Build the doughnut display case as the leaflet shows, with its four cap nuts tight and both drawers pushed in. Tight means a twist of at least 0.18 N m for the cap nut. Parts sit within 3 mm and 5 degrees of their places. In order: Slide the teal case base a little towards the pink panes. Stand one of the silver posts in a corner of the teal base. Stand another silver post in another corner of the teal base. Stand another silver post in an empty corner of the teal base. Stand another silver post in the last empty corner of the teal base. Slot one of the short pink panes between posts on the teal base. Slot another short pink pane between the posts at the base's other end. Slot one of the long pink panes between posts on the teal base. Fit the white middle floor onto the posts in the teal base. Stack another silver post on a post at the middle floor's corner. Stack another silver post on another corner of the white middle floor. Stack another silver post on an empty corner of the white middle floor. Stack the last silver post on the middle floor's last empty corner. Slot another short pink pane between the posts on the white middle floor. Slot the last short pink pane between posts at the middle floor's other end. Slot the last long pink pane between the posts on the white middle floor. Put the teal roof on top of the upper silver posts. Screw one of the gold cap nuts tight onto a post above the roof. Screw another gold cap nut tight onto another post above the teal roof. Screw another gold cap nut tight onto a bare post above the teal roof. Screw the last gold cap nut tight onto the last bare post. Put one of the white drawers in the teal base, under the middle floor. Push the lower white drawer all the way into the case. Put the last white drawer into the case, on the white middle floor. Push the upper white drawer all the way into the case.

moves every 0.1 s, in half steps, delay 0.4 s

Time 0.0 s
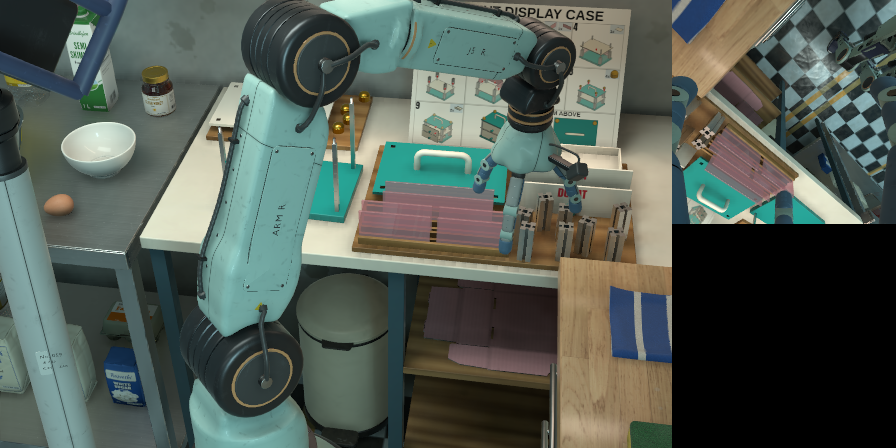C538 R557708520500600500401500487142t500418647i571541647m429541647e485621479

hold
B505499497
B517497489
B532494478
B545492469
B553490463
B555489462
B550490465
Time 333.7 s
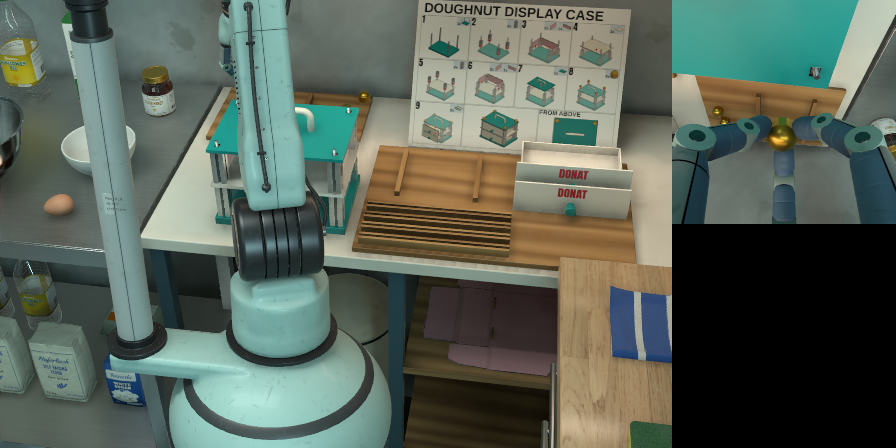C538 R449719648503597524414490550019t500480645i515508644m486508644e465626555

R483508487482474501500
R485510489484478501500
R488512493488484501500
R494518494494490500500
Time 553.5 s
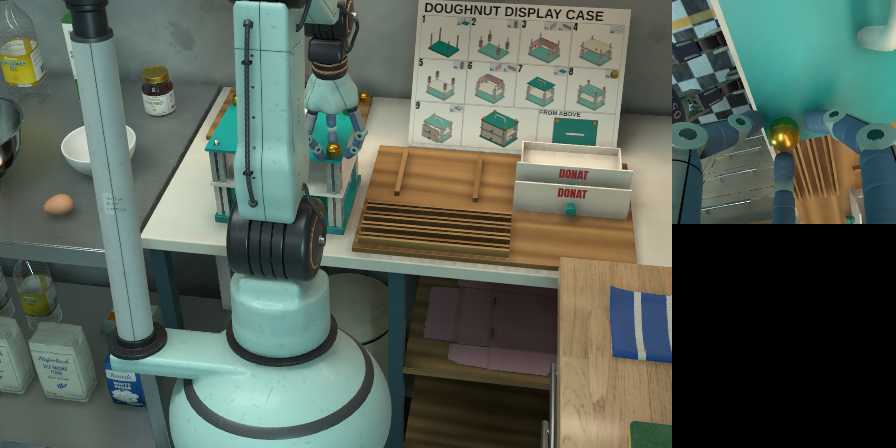C538 R489729596500600501570499572038t500473646i524514647m476514647e474616527

R500500500500398500500
R500500500500398500500
R500500500500398500500
R500500500500396500500
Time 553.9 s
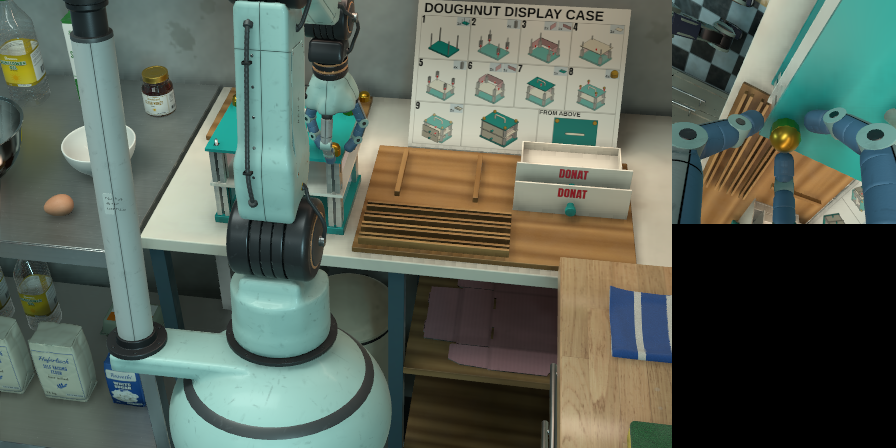C538 R489729596500600501501499600038t500473646i524514647m476514647e474616527

R500500500500398498500
R500500500500398498500
R500500500500398500500
R500500500500398500500
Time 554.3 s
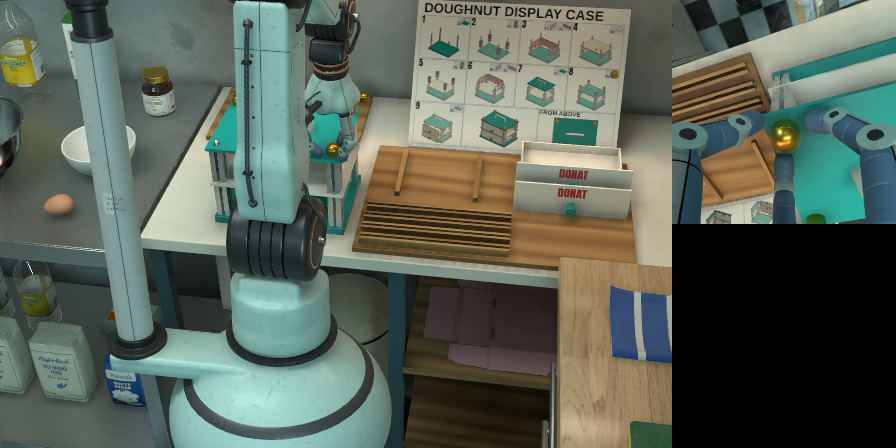C538 R489729596499600501431499573038t500473646i524514647m476514647e474616527

R500500500500398500500
R500500500500396500500
R500500500500396500500
R500500500500402500500
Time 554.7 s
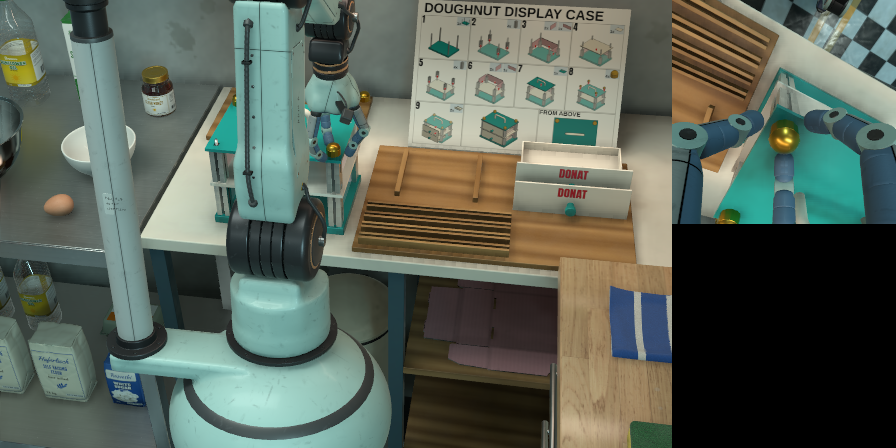C538 R489729596499600500400499505038t500473646i524514647m476514647e474616527

R500500500500418500500
R500500500500442500500
R500500500500468500500
hold
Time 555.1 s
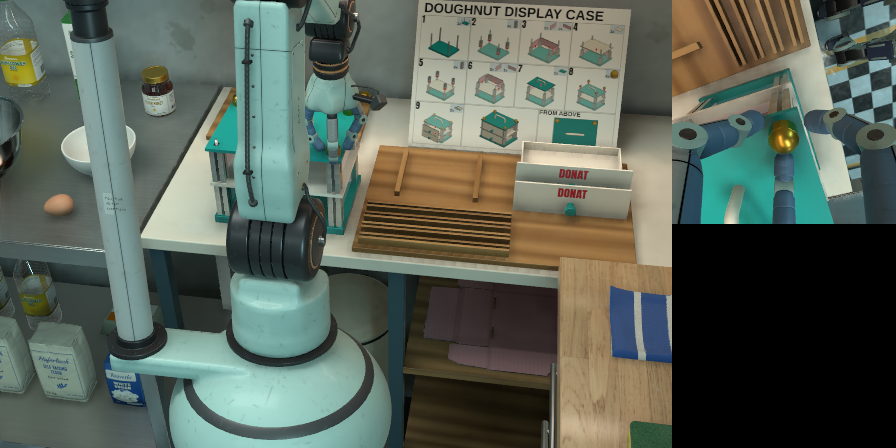C538 R489729596499600500425499434038t500473646i524514647m476514647e474616527

hold
Rm501500500
Rt500504499i495497498m505497498
R500498500t500502500i498499500m502499500
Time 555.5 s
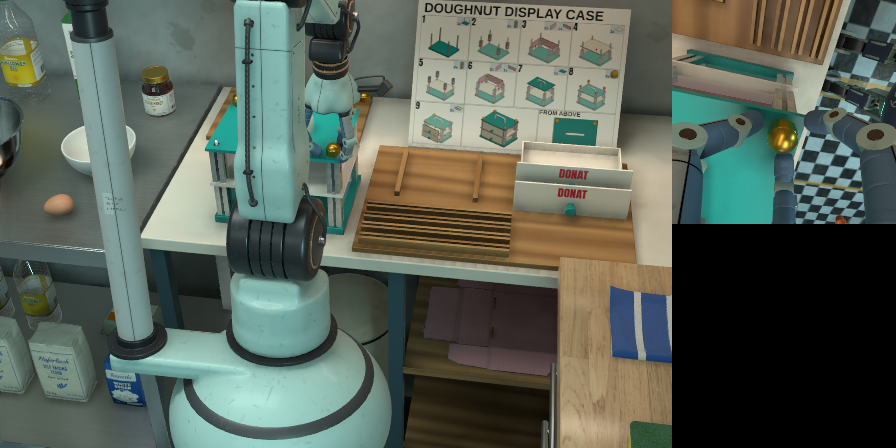C538 R489729596500600499453499412038t500473646i524514647m476514647e474616528

Rt500504499i494497498m506496498
Rt500499501i501501501m499500501
Rt500504499i496497499m504497499
Rt500503501i498499501m502499501
Rt500504500i498499500m501499500
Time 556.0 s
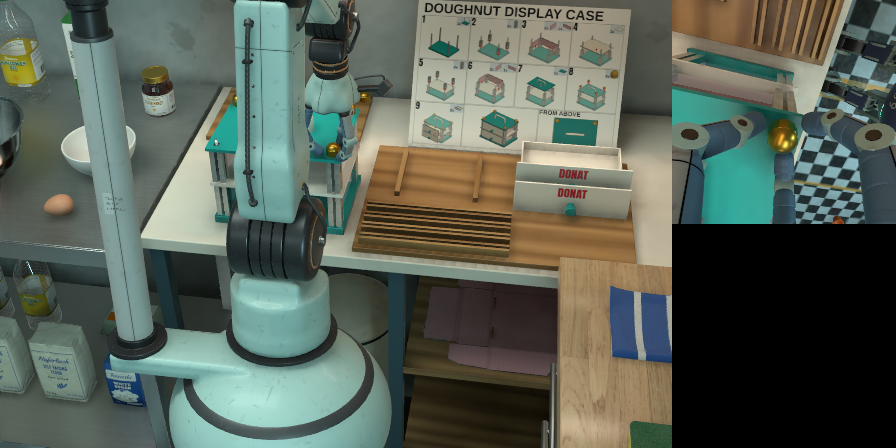C538 R489729596500600499453499412033t500475646i521512646m479512646e474616527

Rt500504499i495497498m506497498
Rt500510496i487492494m514492494
Rt500510496m514492494
Rt500507497i492495496m510494495
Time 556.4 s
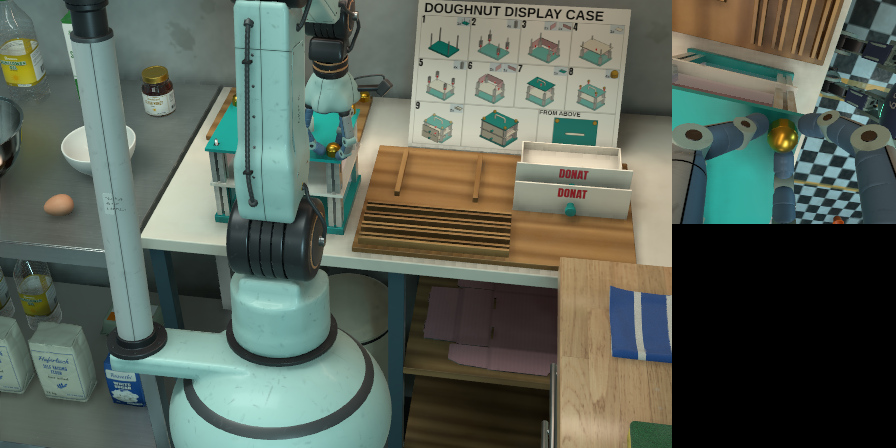C538 R489729596500600499453499412026t500478646i518511646m482510646e474616527

Ri493496497
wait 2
R502500500500518500500
R502500500500540500500
R500500502500564498500i492495496m510492495
R500500502500582498500t500508497i490494495m511491494
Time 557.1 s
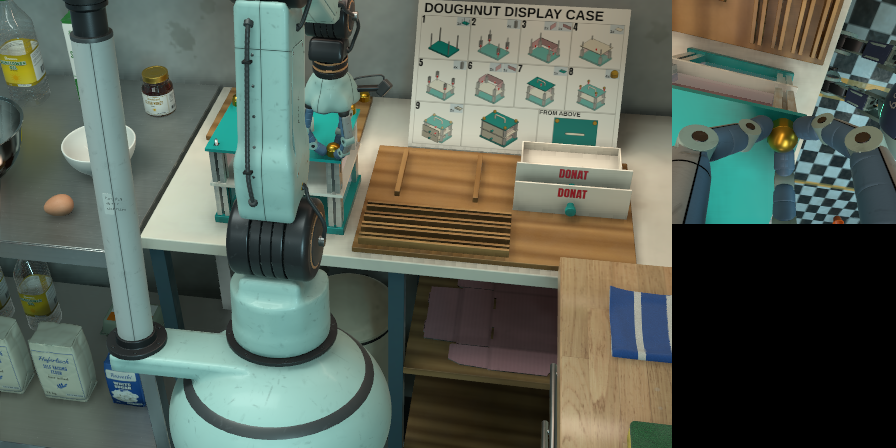C538 R489729596500600499453499412020t500481646i515509645m484509646e474616527

R502500502500588500500t500509496i488493494m513490493
R502500502500590500500t500510495i487493493m513490492
R502500502500594500500
R502500502500592500500m513489492
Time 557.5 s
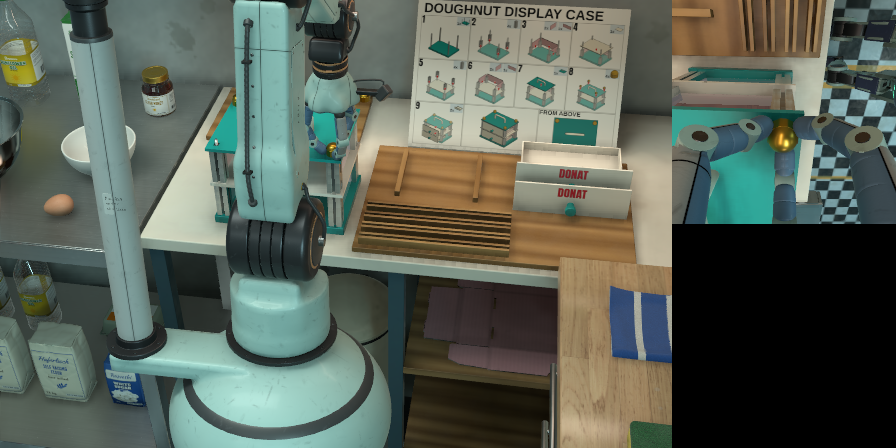C538 R489729596500600499425500434020t500481645i515509645m485510646e474616527

R502500502500592500500t500509496
R502500502500592500500
R502500502500592500500
R502500502500590500500
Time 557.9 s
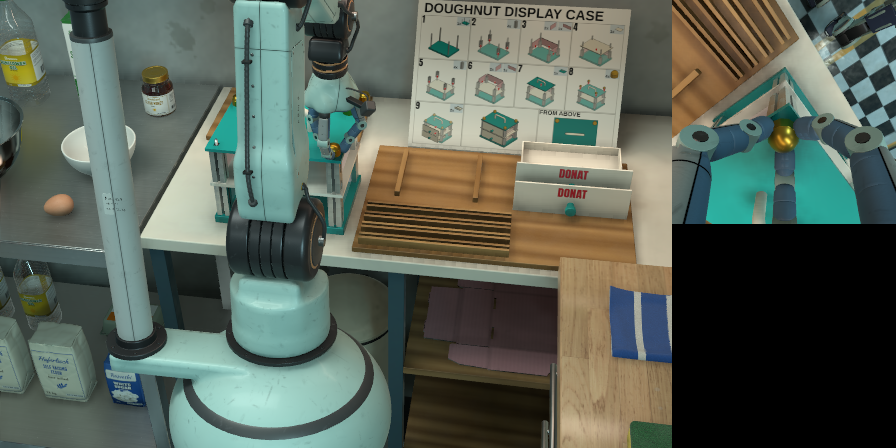C538 R489729597499600500400499495019t500482645i515509645m485510645e474616528

R502500502500592500500
R502500500500594500500
R504500500500592500500
R504500500500592500500
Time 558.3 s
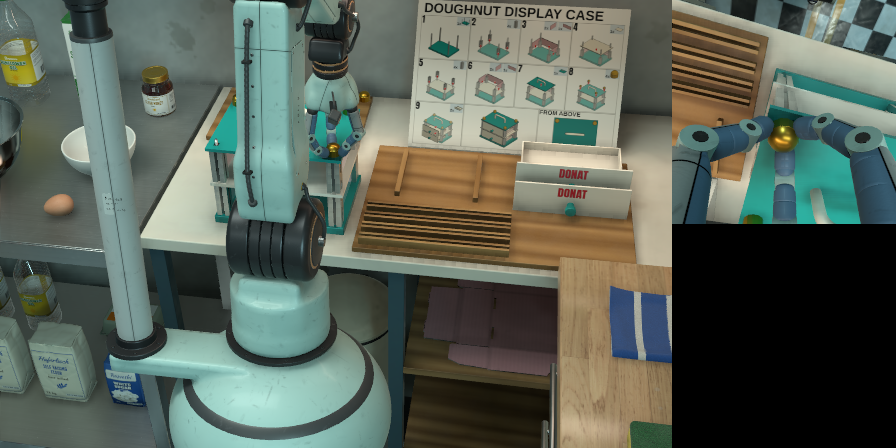C538 R489729597499600500419499558019t500482645i515509645m485509645e474616527

R502500500500590500500
R502500500500590500500
R504500500500592500500
R502500500500594500500
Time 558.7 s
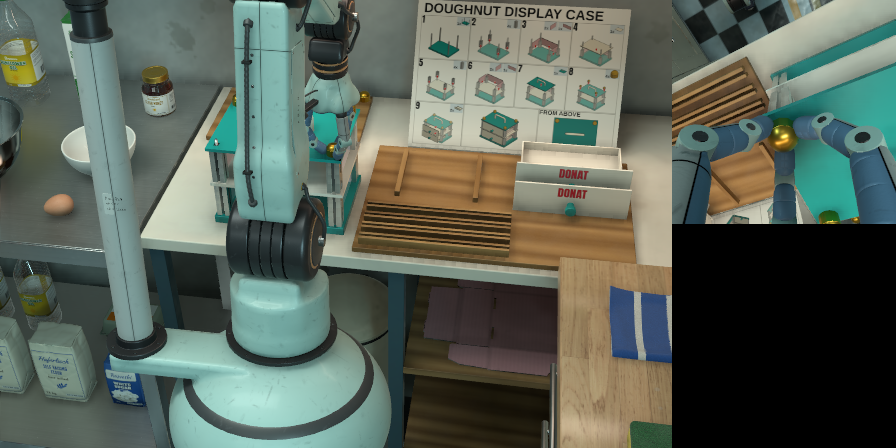C538 R489729597499600501474499596019t500482645i515508645m486509645e474616527

R502500498500592500500m511489493
R502500498500592500500
R502500498500590500500
R502500498500590500500
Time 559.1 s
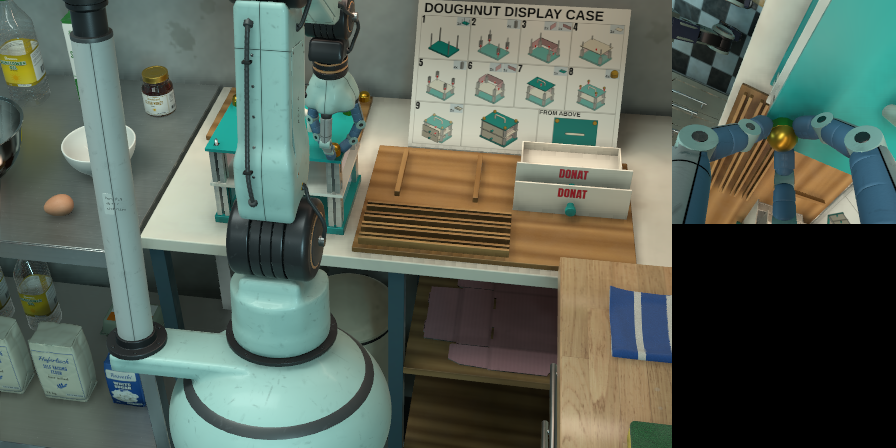C538 R489729597500600501540499592019t500481646i515508645m486509645e474616527

R500500498500592500500
R500500498500590500500
R500500498500590500500
R500500498500590500500
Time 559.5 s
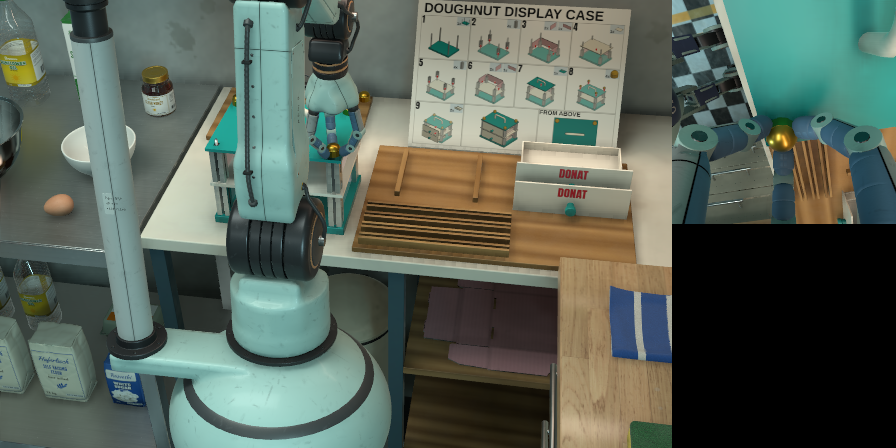C538 R490729597500600501589499546019t500481646i515508645m485508645e474616527

R500500498500590500500
R498500498500590500500
R498500500500592500500
R498498500500590500500
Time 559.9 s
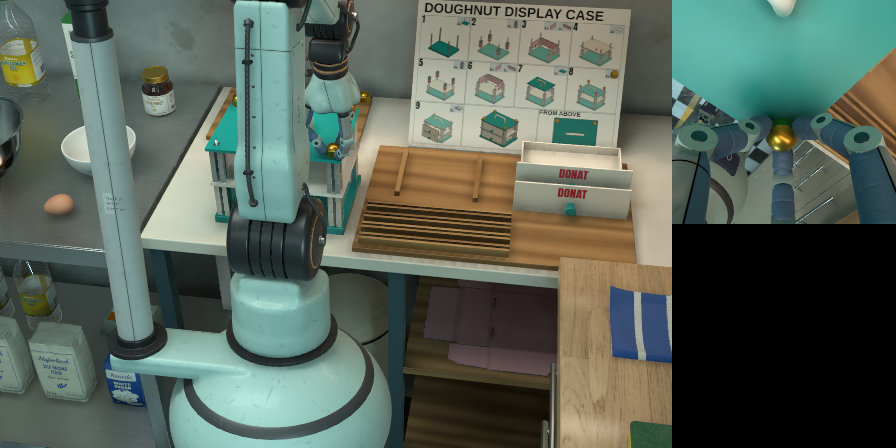C538 R490729597501600500598499480019t500481646i514508645m485508645e474616527

R498498500500590500500
R498500500500588500500
R500500500500572500500
R500500502500550500500
